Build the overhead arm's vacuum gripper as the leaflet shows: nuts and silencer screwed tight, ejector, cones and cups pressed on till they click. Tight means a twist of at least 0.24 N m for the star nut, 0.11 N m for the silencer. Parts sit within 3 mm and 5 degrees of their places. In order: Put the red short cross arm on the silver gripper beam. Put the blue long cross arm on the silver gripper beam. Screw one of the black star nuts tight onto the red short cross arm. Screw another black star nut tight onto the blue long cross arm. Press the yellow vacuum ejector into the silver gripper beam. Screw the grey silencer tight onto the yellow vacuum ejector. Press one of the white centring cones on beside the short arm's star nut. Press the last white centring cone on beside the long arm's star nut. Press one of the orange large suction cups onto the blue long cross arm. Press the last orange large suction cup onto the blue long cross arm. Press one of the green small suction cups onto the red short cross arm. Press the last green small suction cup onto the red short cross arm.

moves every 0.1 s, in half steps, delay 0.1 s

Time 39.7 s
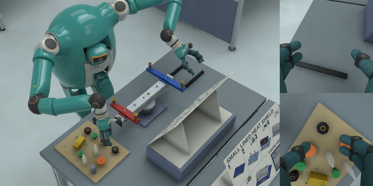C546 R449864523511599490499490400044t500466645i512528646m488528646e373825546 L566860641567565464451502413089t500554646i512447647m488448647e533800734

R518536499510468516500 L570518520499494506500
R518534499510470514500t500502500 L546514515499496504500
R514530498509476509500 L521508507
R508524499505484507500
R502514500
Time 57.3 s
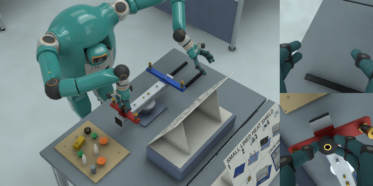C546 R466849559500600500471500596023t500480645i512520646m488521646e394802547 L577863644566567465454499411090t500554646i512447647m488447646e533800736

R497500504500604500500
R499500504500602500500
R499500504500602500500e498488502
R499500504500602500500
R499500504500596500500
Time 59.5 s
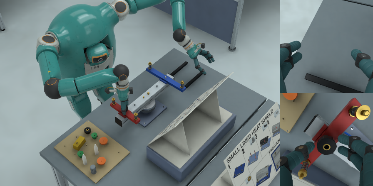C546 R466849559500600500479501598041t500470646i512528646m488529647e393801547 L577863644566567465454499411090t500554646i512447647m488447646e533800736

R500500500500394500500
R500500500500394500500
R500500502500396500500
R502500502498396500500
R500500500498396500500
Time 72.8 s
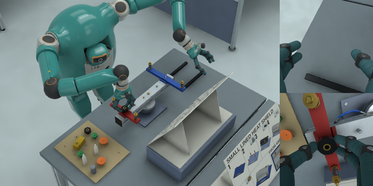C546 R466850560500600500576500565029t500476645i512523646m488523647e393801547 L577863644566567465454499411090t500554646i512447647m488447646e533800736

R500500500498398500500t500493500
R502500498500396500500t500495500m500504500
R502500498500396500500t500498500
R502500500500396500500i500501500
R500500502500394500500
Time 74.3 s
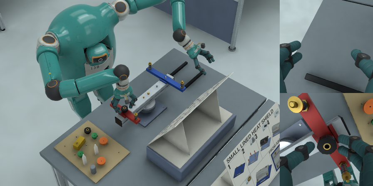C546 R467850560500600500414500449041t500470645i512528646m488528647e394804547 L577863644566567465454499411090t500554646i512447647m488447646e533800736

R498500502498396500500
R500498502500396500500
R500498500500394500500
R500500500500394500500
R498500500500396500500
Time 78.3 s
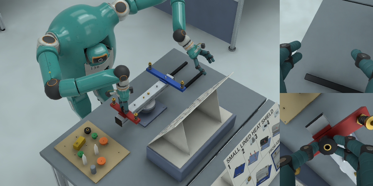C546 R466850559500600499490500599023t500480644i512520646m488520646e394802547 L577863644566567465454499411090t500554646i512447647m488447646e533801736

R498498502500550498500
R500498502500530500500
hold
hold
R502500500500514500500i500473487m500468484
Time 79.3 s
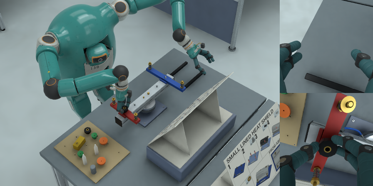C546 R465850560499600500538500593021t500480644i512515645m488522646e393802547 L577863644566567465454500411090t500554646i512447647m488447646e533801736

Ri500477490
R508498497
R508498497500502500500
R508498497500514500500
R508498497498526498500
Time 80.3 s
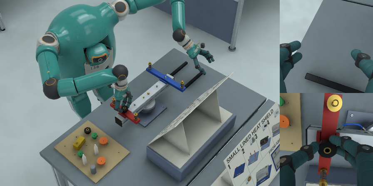C546 R465850560499600500556501583020t500480644i512513645m488522646e393801547 L577863645566567465454499411090t500554646i512447647m488447646e533801736

R511498494500502498500t500527487i500486494m500472489
Rt500510496i500495498m500490497
Rt500499500i500501500m500501500
Rt500498500i500502500m500502500
Rt500497500i500503500m500503500
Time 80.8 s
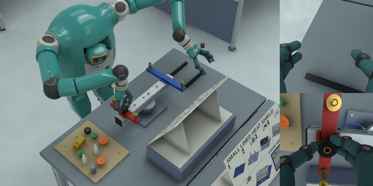C546 R465850560499600500556500583025t500477645i512515646m488524647e393802547 L577863645566567465454499411090t500554646i512447647m488447646e533800736

Rt500497500i500503500m500504500
Rt500495500i500509500
Rt500494501i500510500m500502500
R500500498t500496501i500511500
Rt500499501i500505500
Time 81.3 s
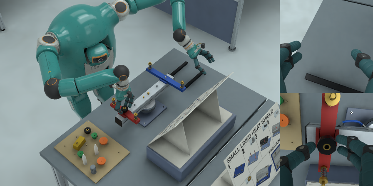C546 R466850559500600500557500582040t500471645i512527646m488528647e393801547 L577863644566567465454499411090t500554646i512447647m488447646e533801736

Rt500501500i500501500
Ri500498500
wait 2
R500480500t500497500i500503500m500503500
R498462500498498498500
R490464501495488493500t500497500
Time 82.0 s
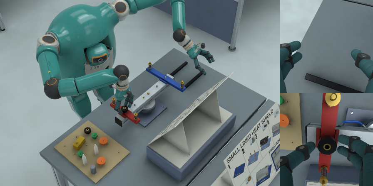C546 R466847559500600500556500583041t500470645i512529646m488529647e393799547 L577863644566567465454499411090t500554646i512447647m488447646e533800736

R482476499491476491500
R478482497487470490500
R478486497483468490500
R476488499483468490500
R476488499483468490500
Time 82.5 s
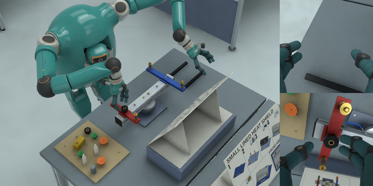C546 R461841559511599489535506594045t500468645i512531646m488531647e383797545 L577863644566567465454499411090t500554646i512447647m488447646e533801736

R476488499483468490500
R478490499483468491500
R478492499481468491500
R476492499481468491500
R476494497481470493500
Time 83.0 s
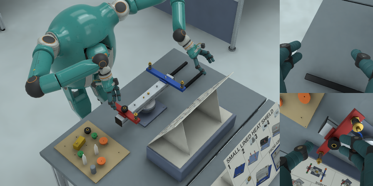C546 R455838558525594478506521598045t500468645i512531646m488531647e370795545 L577863644566567465454499411090t500554646i512447647m488447646e533800736

R478498497479470495500
R478506499479470495500
R476514499478472497500
R476518497478470501500
R476524497479470507500
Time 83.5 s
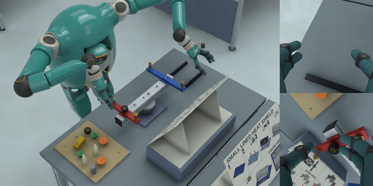C546 R449840557536588468480541589045t500468645i512531646m488531647e359796546 L577863644566567465454499411090t500554646i512447647m488447646e533800736

R474526496480470511500
R476526497482470512500e471496506
R476526497484470514500
R476526497486468516500
R474528496486468516500
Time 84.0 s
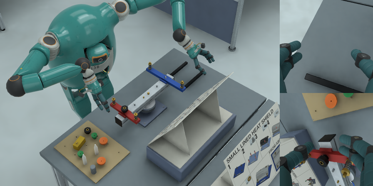C546 R442847556537586464451551570045t500468645i512531646m488531647e352796547 L577863644566567465454499411090t500554646i512447647m488447646e533800736

R474526496488470516500
R476524497490470517500
R476524497491468517500
R476526497495468520500
R477526495497470522500
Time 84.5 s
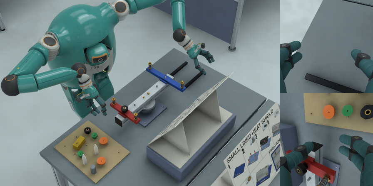C546 R435854555534588466424547546045t500468645i512531646m488531647e346796549 L577863644566567465454499411090t500554646i512447647m488447646e533800736

R479524495499470522500
R480522495501470522500
R480522495503470521500
R479522495505470521500
R479522495507470521500
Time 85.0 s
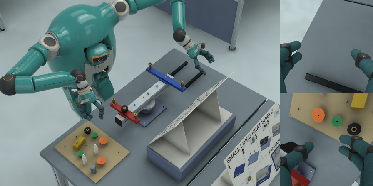C546 R429861554524594475407529521045t500468645i512531646m488531647e344797549 L577863644566567465454499411090t500554646i512447647m488447646e533800736

R480524495507470521500
R480524495507468519500
R479522495510468518500e496496501
R479522495510468516500
R480522495510468516500
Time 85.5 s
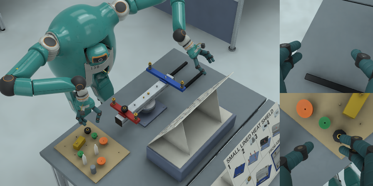C546 R423867553511599488401510493045t500468645i512531646m488531647e344797549 L577863644566567465454499411090t500554646i512447647m488447646e533800736

R480526497512468516500
R482524495512470514500
R486524496508478511500
R490522499505486507500
R494514499502492502500
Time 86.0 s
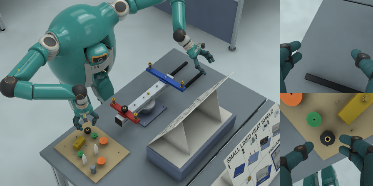C546 R418874552500600499405500469045t500468645i512531646m488531647e345800548 L577863644566567465454499411090t500554646i512447647m488447646e533800736

hold
hold
hold
R504510501t500503500i500498500m500498500
R508520503500502500500t500512497i500491498m500491498
R506522503t500503499i500498500m500497499
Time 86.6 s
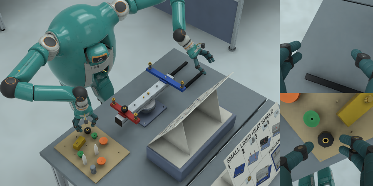C546 R418876552500600500406500467043t500469645i512530646m488530647e346801548 L577863644566567465454499411090t500554646i512447647m488447646e533800736

R504520501t500513496i500490498m500489497
R502518500t500496502i500501501m500502501
R500516500t500496502
R500510500
hold
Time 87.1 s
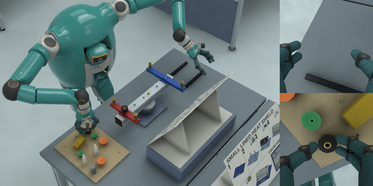C546 R419881552500600500406500467035t500473645i512526646m488526646e347804548 L577863644566567465454499411090t500554646i512447647m488447646e533800736

hold
Rt500505500i500496500m500496500
Rm500495500
Rt500506500i500495500m500495500
Rt500505500i500496500m500495500
Rt500503500i500496500m500495500
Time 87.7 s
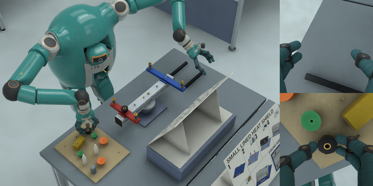C546 R419882553500600500406500467028t500477646i512523647m488523647e347804548 L577863644566567465454499411090t500554646i512447647m488447646e533800736

Rt500507498i500495499m500495499
Rt500522490i500484494m500484494
Rt500535481i500474489m500474488
Rt500537478i500471487m500470486
Rt500536479i500471487m500469486
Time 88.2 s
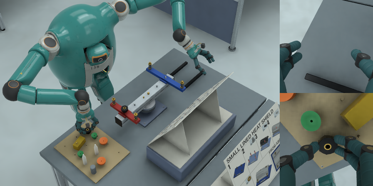C546 R419882553500600500406500467023t500480644i512520646m488521646e347804548 L577863644566567465454499411090t500554646i512447647m488447646e533800736

hold
Rm500469485
hold
R500496500
R502480500
R506460503498496500500
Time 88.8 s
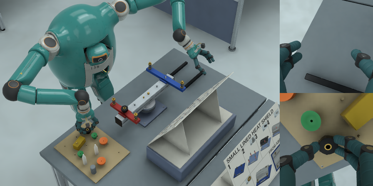C546 R419881553500600500406500467022t500481644i512520646m488521647e347803548 L577863644566567465454499411090t500554646i512447647m488447646e533800736

R517444510495488495500
R527436520491480493500
R539434526485474492500
R544434531483470490500e527474496
R546432531486468488500
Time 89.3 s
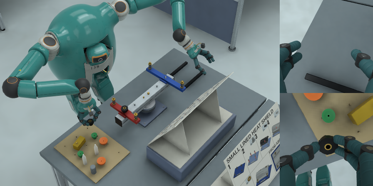C546 R426864557507599491413501452022t500481644i512519646m488521647e350797547 L577863644566567465454499411090t500554646i512447647m488447646e533800736

R544432531485470490500
R544432533483470490500
R546434533484468488500
R546436531486468488500
R544440531483468490500
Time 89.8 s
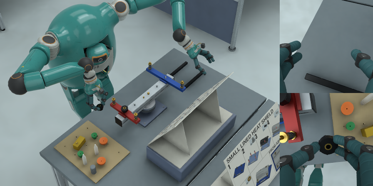C546 R439846566522596480431501427022t500481644i512519646m488521647e359791546 L577863644566567465454499411090t500554646i512447647m488447646e533800736

R544446531483470490500
R546456531484470488500e534480501
R548474531485468490500t500534481m500468485
R550492533487466494500
R554502534486466496500
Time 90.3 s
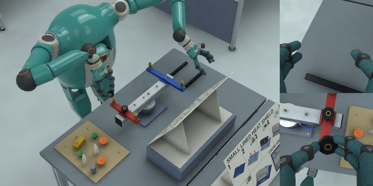C546 R452834574537589475456494410022t500481644i512520646m488521647e371788546 L577863644566567465454499411090t500554646i512447647m488447646e533800736

R556506534486466498500
R556506534488466500500
R553506536488464500500
R555506536490464501500
R555506536490464503500
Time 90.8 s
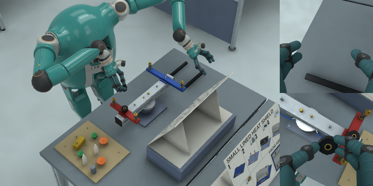C546 R468836584546586479488482402023t500481644i512520646m488521647e387790547 L577863644566567465454500411090t500554646i512447647m488447646e533800736

R556506534489466505500e557498514
R556506534491466507500e556496518
R554506534492466511500
R552506532494466513500
R552506532496468516500
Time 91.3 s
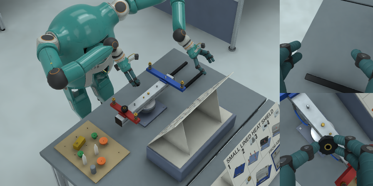C546 R483837594544589486522474406023t500481644i512520646m488521647e403790553 L577863644566567465454499411090t500554646i512447647m488447646e533800736

R552504532495468518500
R550504531495468520500
R548506529497470520500
R548506529497470520500
R548506529497468520500
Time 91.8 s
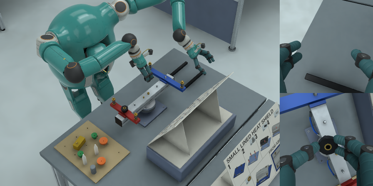C546 R497839603530595495553479418023t500481644i512520646m488521647e421790563 L577863644566567465454500411090t500554646i512447647m488447646e533800736

R548504529497468518500
R548504529497468518500
R550506529497468518500
R550506529499470518500t500534482m500468484
R548506529499470518500
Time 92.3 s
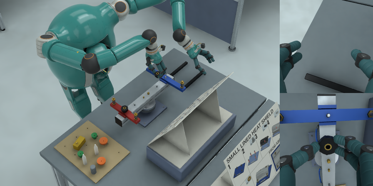C546 R510841611512599499579490439023t500481644i512520646m488521647e438791581 L577863644566567465454500411090t500554646i512447647m488447646e533800736

R545508527497470518500
R533512521498478514500
R521514511499488508500
R510510503500494502500
hold
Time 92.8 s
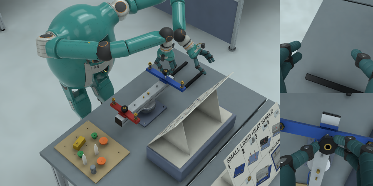C546 R519843617499600500590501456023t500480644i512520646m488521646e447793600 L577863644566567465454499411090t500554646i512447647m488447646e533800736

hold
hold
R500506502498500500500
R500512502
R500514502
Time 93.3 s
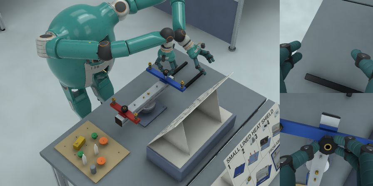C546 R519845617500600500590500457023t500480644i512520646m488521646e447794599 L577863644566567465454499411090t500554646i512447647m488447646e533800736

R500512500
R500510500
R500510500
R500512500
R500510500
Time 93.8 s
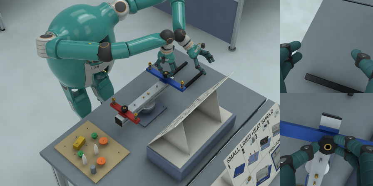C546 R519848617500600499590500457023t500480644i512520646m488521646e447795599 L577863644566567465454499411090t500554646i512447647m488447646e533800736

R500506500
hold
hold
R500504498500512500500
R500502500500528500500
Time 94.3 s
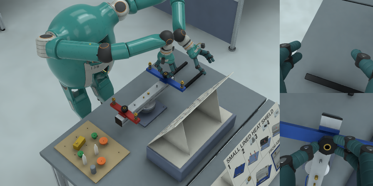C546 R519848617500600499590500455023t500480645i512519645m488520646e447795598 L577863644566567465454499411090t500554646i512447647m488447646e533800736

R502502500500558502500
R502502500500586502500
R502502500500600500500
R500502500500602500500
R500502500500602500500
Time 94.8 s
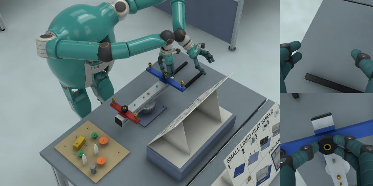C546 R519848617500600499541499409023t500480645i512519645m488520646e447795599 L577863644566567465454499411090t500554646i512447647m488447646e533800736

R500504500500604500500
R500504500500604500500
R500502500502602500500
R500502500502602500500
R500504500500602502500
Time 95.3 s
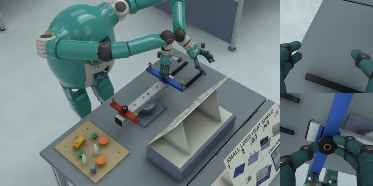C546 R519848617500600500448500415023t500480645i512519645m488520646e447794599 L577863644566567465454499411090t500554646i512447647m488447646e533800736

R500504500500602502500
R500504500500604500500
R500504500500604500500
R500504502500602500500
R500504502500602500500
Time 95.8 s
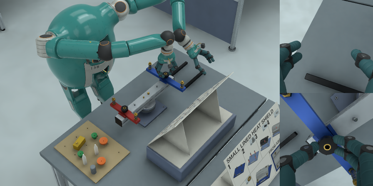C546 R519848616500600499400500495023t500480645i512519645m488520646e447793600 L577863644566567465454499411090t500554646i512447647m488447646e533800736

R500504502500602500500
R500504502500602500500
R500504502500602500500
R500504502500602500500
R500504502500602500500
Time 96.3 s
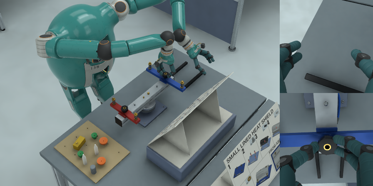C546 R519849616500600499439500579023t500480645i512519645m488520646e447792599 L577863644566567465454499411090t500554646i512447647m488447646e533800736

R502504502500604500500
R502504502500604500500
R502504502500602500500
R502504502500602500500
R502504502500602500500
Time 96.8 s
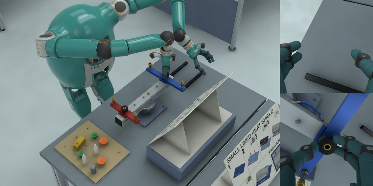C546 R519849616500600500531500595023t500479645i512519645m488520646e446791599 L577863644566567465454499411090t500554646i512447647m488447646e533800736

R502504502498596500500
R502504500500560500500
R502504500500522500500
hold
hold
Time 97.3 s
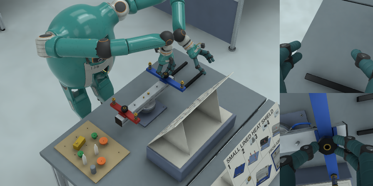C546 R519849616500600500577500564023t500479645i512519645m488520646e446790599 L577863644566567465454499411090t500554646i512447647m488447646e533800736

R502502500500506500500t500528487i500479492m500476490
R502500500500510500500t500510497i500493498m500491498
R502500500500498500500t500499500i500501500m500501500
R502500500500478500500t500498500i500502500m500502500
R502502498500442500500t500498500i500503500m500503500
